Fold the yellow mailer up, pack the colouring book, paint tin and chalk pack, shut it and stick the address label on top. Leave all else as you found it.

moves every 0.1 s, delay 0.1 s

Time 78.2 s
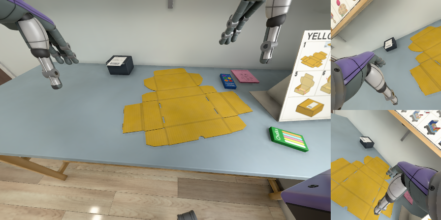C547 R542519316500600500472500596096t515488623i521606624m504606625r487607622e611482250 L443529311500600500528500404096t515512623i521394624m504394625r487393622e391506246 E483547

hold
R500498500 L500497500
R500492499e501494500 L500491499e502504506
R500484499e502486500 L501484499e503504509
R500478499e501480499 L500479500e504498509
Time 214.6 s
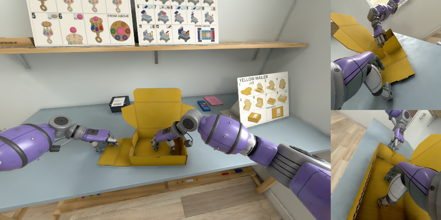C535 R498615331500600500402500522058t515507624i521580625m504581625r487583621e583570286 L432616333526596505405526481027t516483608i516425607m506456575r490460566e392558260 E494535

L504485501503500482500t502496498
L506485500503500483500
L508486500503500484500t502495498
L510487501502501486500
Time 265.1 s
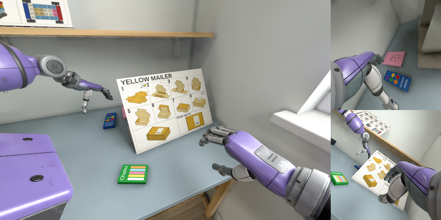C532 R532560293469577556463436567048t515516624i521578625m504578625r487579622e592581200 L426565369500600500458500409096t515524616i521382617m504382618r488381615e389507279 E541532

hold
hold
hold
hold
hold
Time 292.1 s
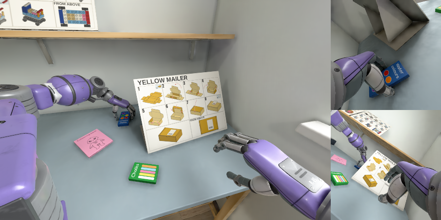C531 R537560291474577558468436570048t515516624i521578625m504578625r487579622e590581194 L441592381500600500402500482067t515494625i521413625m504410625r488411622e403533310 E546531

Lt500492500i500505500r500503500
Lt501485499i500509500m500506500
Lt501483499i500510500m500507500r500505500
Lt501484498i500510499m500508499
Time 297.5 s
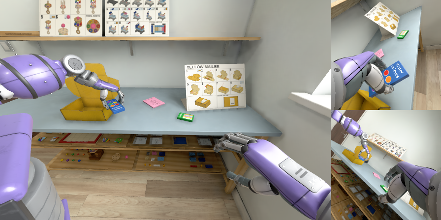C531 R537560291474577558468436570048t515516624i521578625m504578625r487579622e590581194 L436566372500600501424500434050t515486624i520421626m504420625r488420621e390527291 E546531

hold
hold
hold
hold
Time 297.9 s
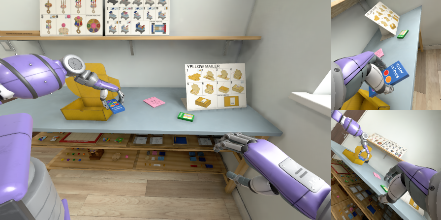C531 R536560291474577558468436570048t515516624i521578625m504578625r487579622e590581193 L436566372500600500424500434050t515486624i520421626m504420625r488420621e390527290 E546531

R500498500 L500498500
R500493500e499493500 L500493500e500485498
R500485499e498484498 L500485500e499472498
R500478499e499478498 L499478499e499468498
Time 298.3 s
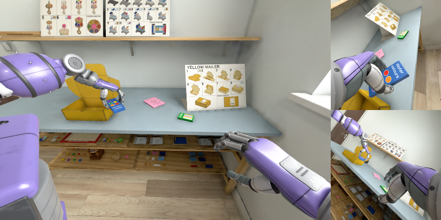C531 R537560291474577558468436570048t515516624i521578625m504578625r487579622e590582194 L437566372500600500424500434050t515486624i520421626m504420625r488420621e390526290 E546531

R500474500e500476501 L500473500e500469498
R500475500e500477501 L500475500e500473499
R500478500e500478500 L501478500e499476499
R500480500e499479499 L500480500501500499500e499478499
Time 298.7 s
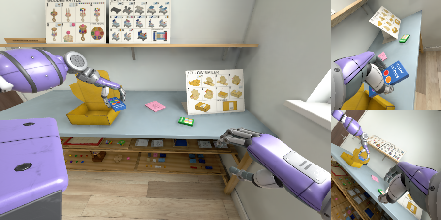C531 R538558292474577558468436570048t515516624i521578625m504578625r487579622e591580196 L438564374500600500424500434050t515486624i520421626m504420625r488420621e392522291 E546531

R500481500e499479498 L500480500e499478499
R500481500e498480498 L500480500500500500500e500478500
R500482500e498481498 L500481500e500478501
R500484501e497481496 L500484500e500477501
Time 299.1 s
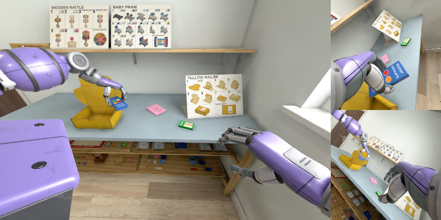C531 R540558294474577558468436570048t515516624i521578625m504578625r487579622e592580197 L440564375501600501424501435050t515486624i520421626m504420625r488420621e393521292 E546531

R500493500e497488495 L500493500e500483501
hold
hold
L500499500500500500500
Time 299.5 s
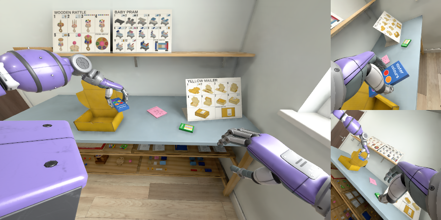C531 R541560295474577558468436570048t515516624i521578625m504578625r487579622e592580196 L440566376500600501424501435050t515486624i520421626m504420625r488420621e394519293 E546531

hold
hold
B501501501
B502504504
R500500501 B503507507
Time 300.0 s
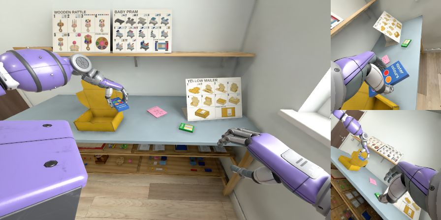C531 R540560295474577558468436570048t515516624i521578625m504578625r487579622e592580196 L440566376500600501424501435050t515486624i520421626m504420625r488420621e394519293 E546531

B504511511
B506514515
Lt499482497r501501501 B508517519
B509520522
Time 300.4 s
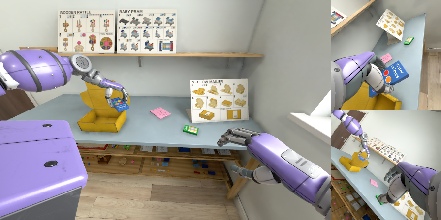C531 R540560295474577558468436570048t515516624i521578625m504578625r487579621e592580196 L440566376500600501424501435050t515486624i520421626m504420625r488420621e394519293 E546531

B509524526
B510526528
B512529531
Lt501483498r500502499 B513531533
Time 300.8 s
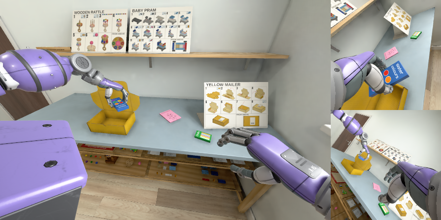C531 R540560295474577558468436570048t515516624i521578625m504578625r487579622e592580196 L440566376500600501424501435050t514486624i520421626m504420625r488419622e394519293 E546531

B513533535
B513534537
Lt502482497 B514536539
B515537540
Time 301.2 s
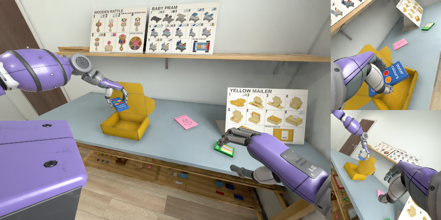C531 R540560295474577558468436570048t515516624i521578625m504578625r487579622e592580196 L440566376500600501424501435050t514486624i520421626m504420625r488419622e393519293 E546531

B516539542
B515539542
B515540542
B515540543
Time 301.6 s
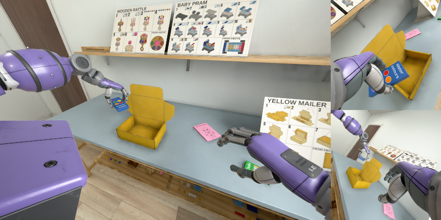C531 R540560295474577558468436570048t515516624i521578625m504578625r487579622e592579196 L440566376500600501424501435050t514486624i520421626m504420625r488420621e393519293 E546531

B515539542
B515538541
B515537539
B514535538
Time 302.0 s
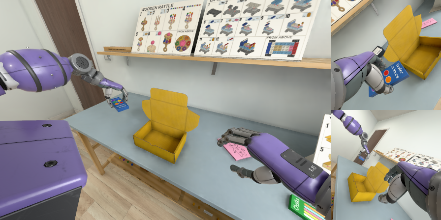C531 R540560295474577558468436570048t515516624i521578625m504578625r487579622e592579196 L440566376500600501424501435050t514486624i520421626m504420625r488420621e394519293 E546531

B514534537
B513532535
B512530532
B511528530
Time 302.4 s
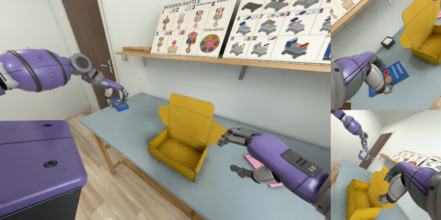C531 R540560295474577558468436570048t515516624i521578625m504578625r487579622e592579196 L440566376500600501424501435050t514486624i520421626m504420625r488420621e394519293 E546531

Lt503482497r499501500 B510525527
B509522524
B508519521
B507516517
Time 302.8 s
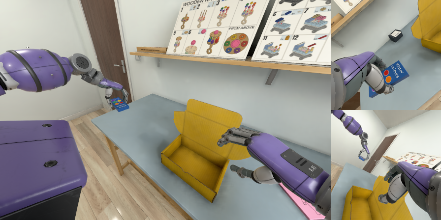C531 R540560295474577558468436570048t515516624i521578625m504578625r487579622e592580196 L440566376500600501424501435050t516486624i520421626m504420625r487420622e394519293 E546531

B506513513
Lt500482497i500512498 B504509509
L501499499500500501500 B502505506
hold
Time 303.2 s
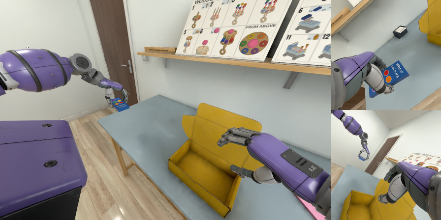C531 R540560295474577558468436570048t515516624i521578625m504578625r487579622e592579196 L440566376500600501424501435050t516486624i520421626m504420625r487420622e394519293 E546531

hold
hold
hold
hold
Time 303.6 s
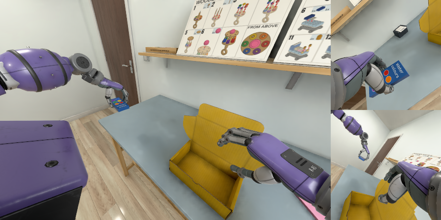C531 R540560295474577558468436570048t515516624i521578625m504578625r487579622e592580196 L440566376500600501424500435050t515486624i521421625m504420625r487420622e394519293 E546531

E492501
E470503
E438505
E405507
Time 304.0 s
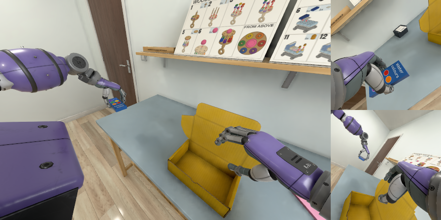C532 R538560296471577557465436569048t515516624i521578625m504578625r487579622e593579200 L435565373500600501427500432050t515486624i521421625m504420625r487420622e391518289 E544532

E380509
Lt500483498 E370510
E375510
E394508
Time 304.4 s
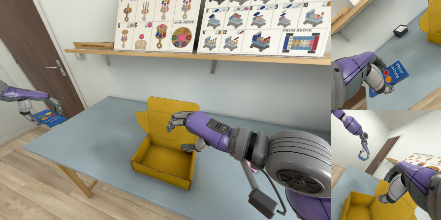C534 R503559306449577538438436546048t515516624i521578625m504578625r487579621e596579244 L377565329499600500465500406050t515486624i521421625m504420625r487420622e375518234 E517534

E427506
hold
hold
hold
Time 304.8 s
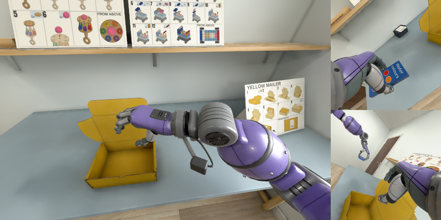C535 R474558302438577517426436520048t515516624i521578625m504578625r487579622e583578279 L348564277499600500502500400050t515486624i521421625m504420625r487420622e382517188 E495535

hold
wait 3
Rt500498500i500503500
Rt500486501i500517498m500509500r500504500
Rt500468496i500533493m500524497r500518499
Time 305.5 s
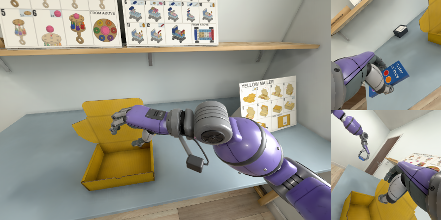C535 R473558302438577516425436519048t515515624i521579625m504578625r487579622e582578281 L347564274499600500504500400050t515486624i521421625m504420625r487420622e383517186 E494536

Rt500457486i500541486m500540489r500532494
Rt500466483i500533484m500536487r500540486
Rt499481487m500522490
Rt500492493m500513492
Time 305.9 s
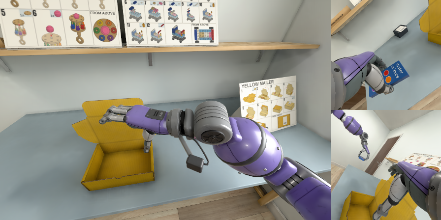C535 R473558302438577516425436519096t515472614i521622613m504617616r487612616e582578281 L347564274499600500504500400050t515486624i521421625m504420625r487420622e383517186 E494536

Rt500497496i500502498r500509494
hold
R507502502499504498500t500501500i500499501m500500501r500502499 L510505505500501500500
R520506506496510496500m500499501 L527515515500503500500
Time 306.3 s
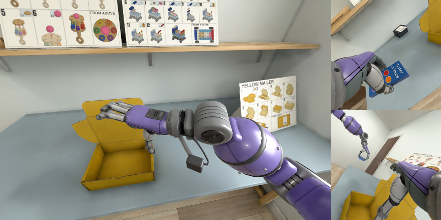C535 R473558302438577516425436519096t515464606i521629607m504630608r487630605e582578281 L347564274499600500504500400050t515486624i521421625m504420625r487420622e383517186 E494536

R530509509494515494500i500500501m500499500r500498502 L540522522500504500500
R533511510494516493500t500505504i500497502m500498501 L543524524500505500500
R533510513494517492500t500503504i500497503m500497503r500498502 L544524524500505499500
R531510517494516492500t500504503i500496502m500498501r500498502 L543524524500505499500
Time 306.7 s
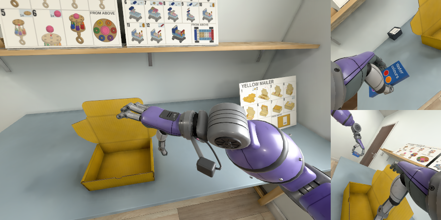C535 R485562305448583521426444537096t515466608i521628609m504629609r487628607e589577276 L362572282499600500498500400050t515486624i521421625m504420625r487420622e382517188 E494536

R530510519495516493500t500499499i500499501m500499501r500498502 L543524524500505500500
R531510519494516493500t500501501i500499501m500499501r500498502 L542524524500505500500
R531510517494516493500t500506504i500495503m500497502r500497502 L533518518
R531510515495516493500t500502502i500497502m500497503 L515507508501501499500
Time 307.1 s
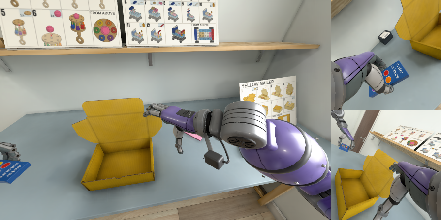C535 R499567313463590524433456560096t515469610i521625611m504626612r487626609e596574273 L381583292500600499491499400050t515486624i521421625m504420625r487420622e378519197 E494536

R531510512495516492500t500502502i500497503m500496504r500497502 L503501501
R532510510494517492500t500501501i500499500m500499500
R531510508494516493500t500498499i500500501m500498501
R530510507494516493500t500501501i501500500r500498502
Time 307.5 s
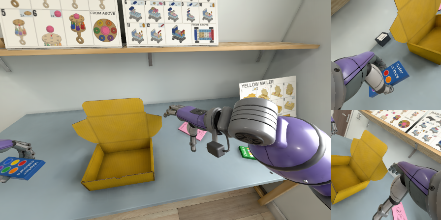C535 R513571319479595523446469578096t515472614i521621614m504622615r487622611e600571271 L385585295500600500490500400050t515486624i521421625m504420625r487420622e378520199 E494536

R527510506495517494500t500506504i500495503m500496502r500498502
R523510507495517496500t500499500i500498502m500499502
R520511513495518498500t500501500i500501500m500500501
R516510522496518499500t500510504i500495502m500497501
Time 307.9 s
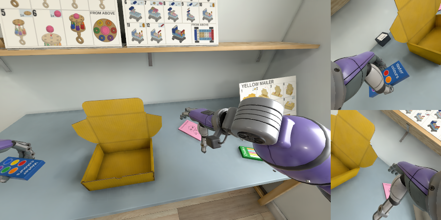C535 R526576321492598518466480592096t515475616i521618616m504620616r487620613e602569270 L385585295501600500490500400050t515486624i521421625m504420625r487420622e378520199 E494536

R513510527496517499500t500501500i500499501m500498501r500499500
R512510529496518499500t500499500i500499501
R513510529496518499500t500502501i500498501m500498501
R513510529496518499500t500498499i500501499m500501500
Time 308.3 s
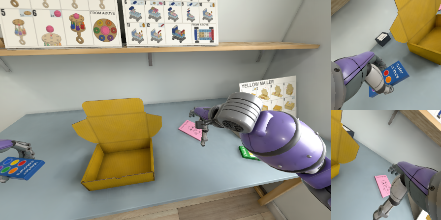C535 R533581332497599513492487599096t515477616i521618617m504619618r488619614e598571274 L385585295500600500490500400050t515486624i521421625m504420625r487420622e378520199 E494536

R513510529496518500500t500498499i500501500m500501500r500500501
R513509530497518500500m500501500
R511511529497518499500e484498514
R508512530497518499500e481497516
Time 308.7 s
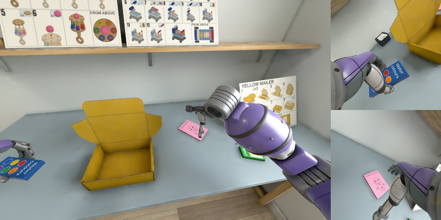C535 R539585345500600507519493598096t515476616i521618617m504619618r488619614e591572279 L385585295500600500490500400050t515486624i521421625m504420625r487420622e378520199 E494536

R504514532498518500500
R498517532498518501500
R494519532498518501500
R492520534499518501500
